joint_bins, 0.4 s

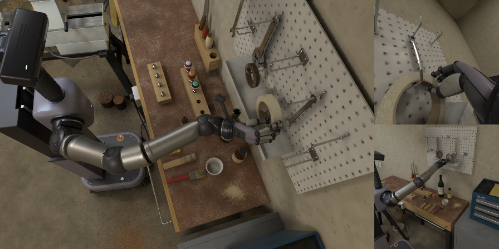R joints 125 33 59 55 10 40 -17, 750 -277 548, 99 16 0, 14 -84 53, 10, tips 15 24 105, 24 47 106, 3 48 105, -10 42 102. Torso joints 785. Camera 472 -510 1255, 4 35 -94, 99 -13 0

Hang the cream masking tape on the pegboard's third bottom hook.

129 129 128 129 129 128 127 36 127 107 136 131 143 134 128 133 129 127 133 129 128
